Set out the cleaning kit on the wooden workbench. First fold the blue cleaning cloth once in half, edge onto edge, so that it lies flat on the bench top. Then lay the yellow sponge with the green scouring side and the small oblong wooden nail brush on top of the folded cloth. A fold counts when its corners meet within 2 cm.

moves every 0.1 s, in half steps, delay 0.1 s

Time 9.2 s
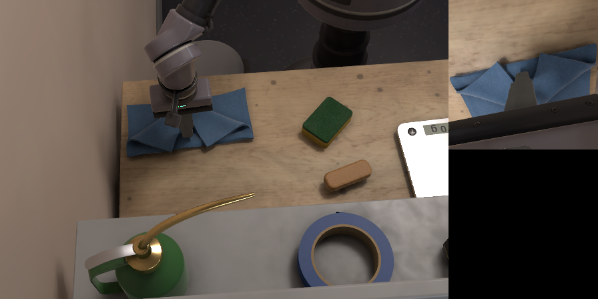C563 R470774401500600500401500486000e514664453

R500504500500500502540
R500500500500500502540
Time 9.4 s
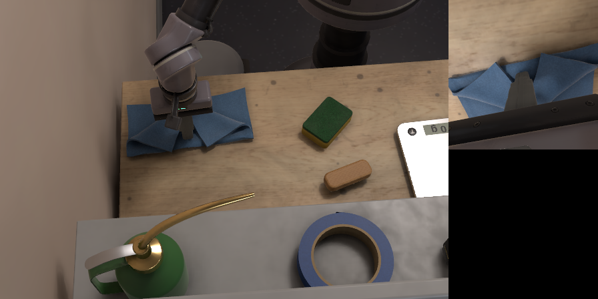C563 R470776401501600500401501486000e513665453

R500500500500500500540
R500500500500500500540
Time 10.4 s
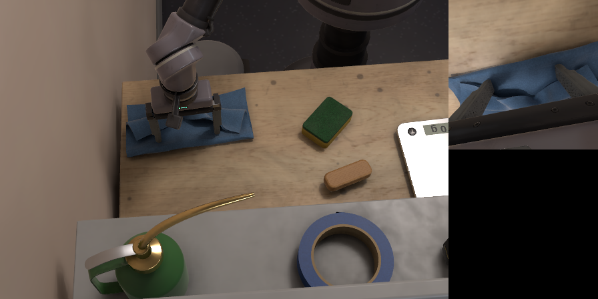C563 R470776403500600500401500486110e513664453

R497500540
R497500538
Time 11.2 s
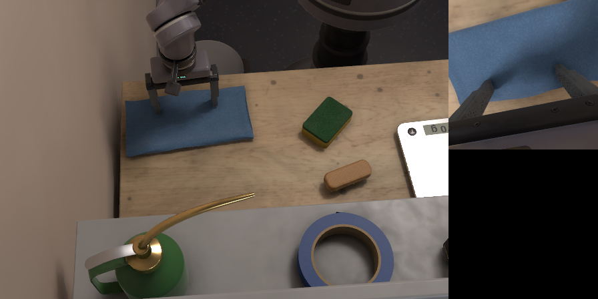C563 R469777420500600500401500486110e510653461

R496456520
R499440512
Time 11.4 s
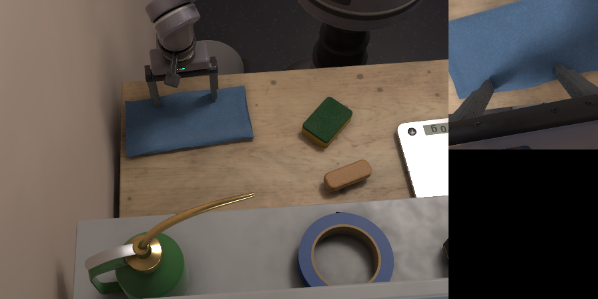C563 R468774424500600500401500486110e510650463

R500436506
R500458502
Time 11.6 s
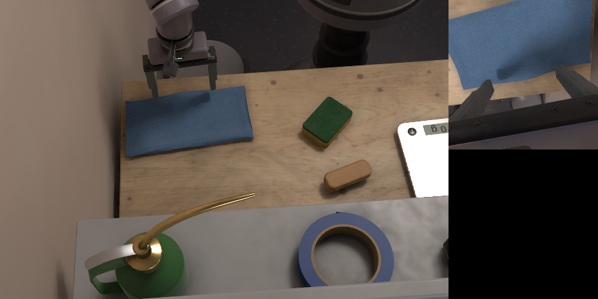C563 R468768425499600500401499486110e512645465

R500486500
hold
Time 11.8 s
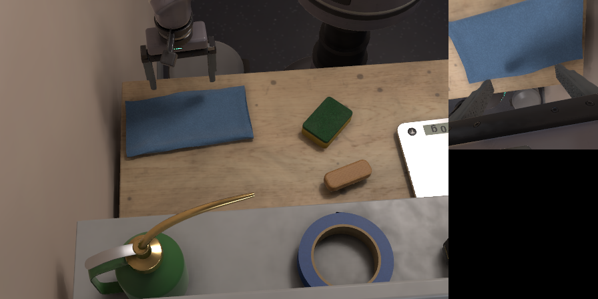C563 R468762426499600500401499486110e513642466

hold
R535488491500510500478
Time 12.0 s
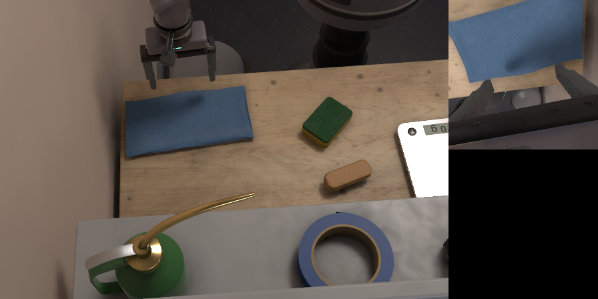C563 R468762425500600500401500486110e513642466

R570474484500522500500
R592468477500530500500
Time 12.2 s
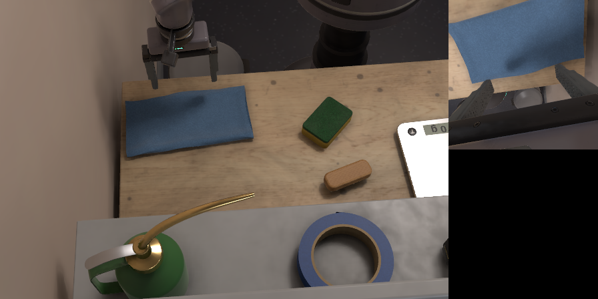C563 R471761425500600500401500489110e515640466

R602470474500532498500
R608478475500534496500
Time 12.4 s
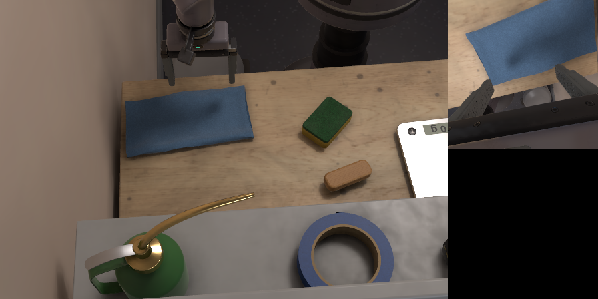C563 R481758422499600500400499500109e521635465

R611484473500534498500
R613492473500534498500
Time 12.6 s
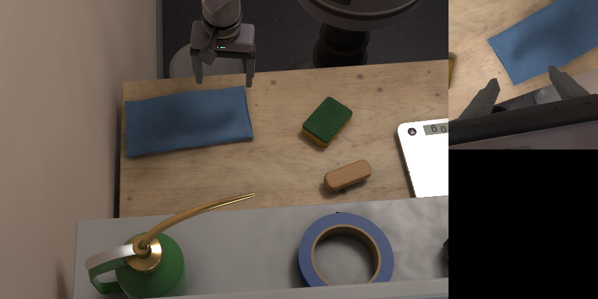C563 R493755420499600500401499513088e528631464

R613498473500534498500
R611502473500534496500
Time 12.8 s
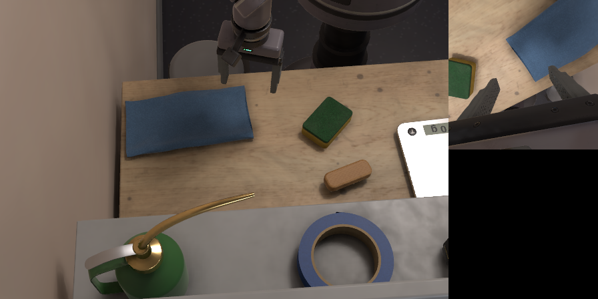C563 R505754417499600500404499526088e535628463

R611508473500534496500
R608524475498534498500
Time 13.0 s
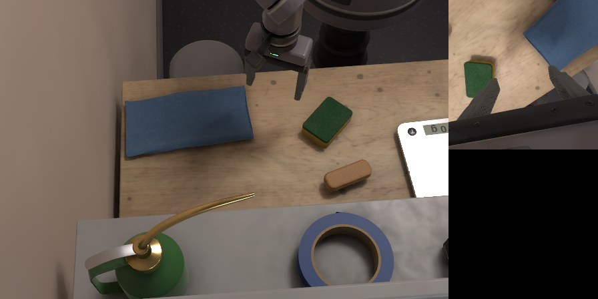C563 R518754414499600500408499539088e541626461

R602538476498534498500
R582542479500530498500
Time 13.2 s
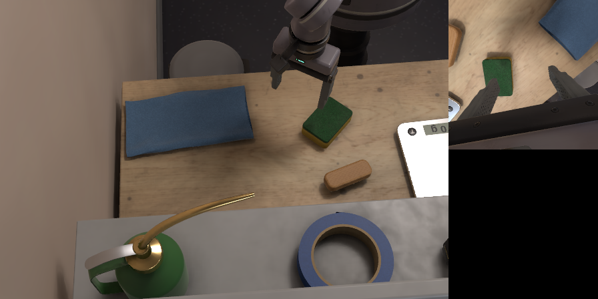C563 R529757411499600500414499551088e547626458

R559540485498522498500
R533524493498512496500
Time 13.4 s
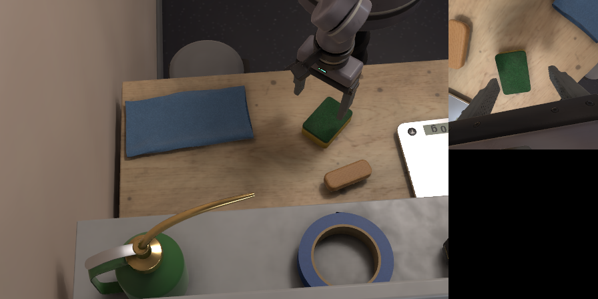C563 R539761409499600501421498561088e551629454

hold
hold
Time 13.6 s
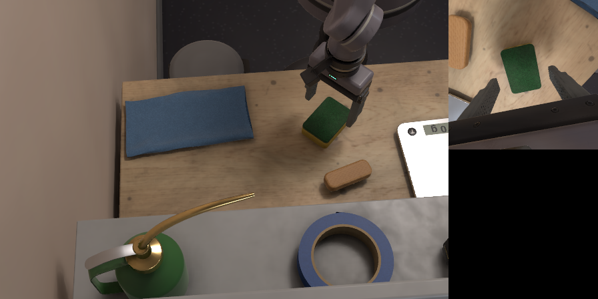C563 R543764408499600501424499565088e553631453

hold
R498522496
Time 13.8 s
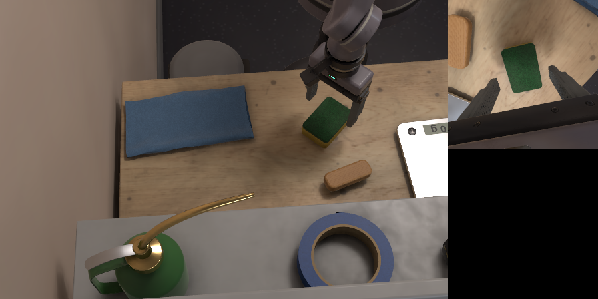C563 R543764408500600500424500565088e553631453

R495542494
R494546496
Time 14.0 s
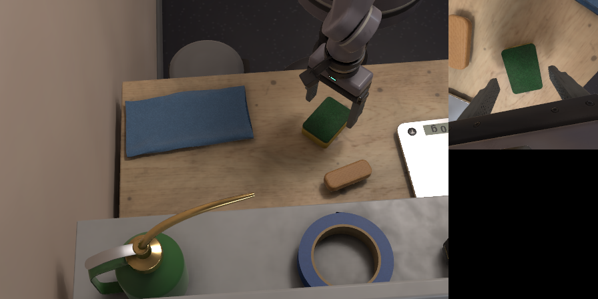C563 R543766408500600500424500565088e552632451

R498542498
R502538500498502502500
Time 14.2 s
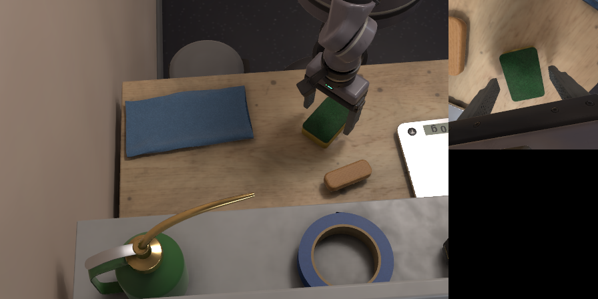C563 R542772407501600501424500565088e551636449

R500532500
R500518500
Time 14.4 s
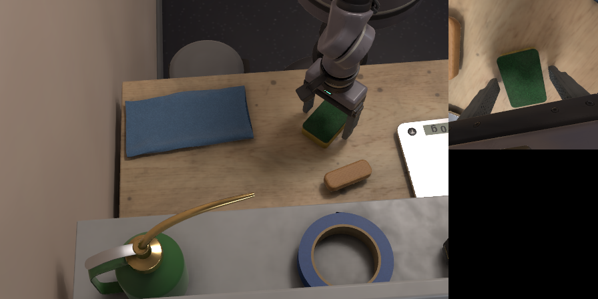C563 R542776407500600500424500565088e551639446

hold
hold
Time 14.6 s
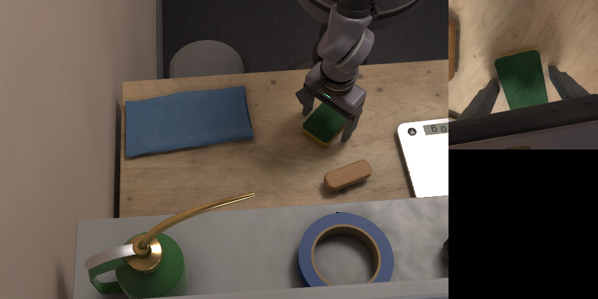C563 R542778407500600500424500565088e551641445

R500500500500500500466
hold
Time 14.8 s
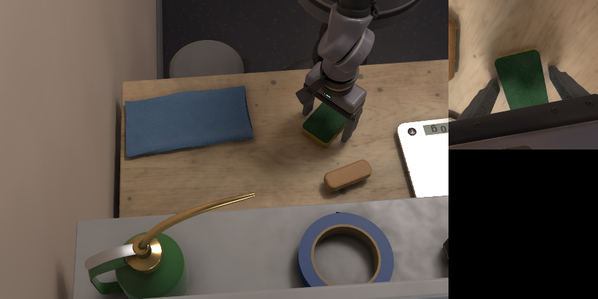C563 R542778407500600500424500565088e551640445

hold
hold
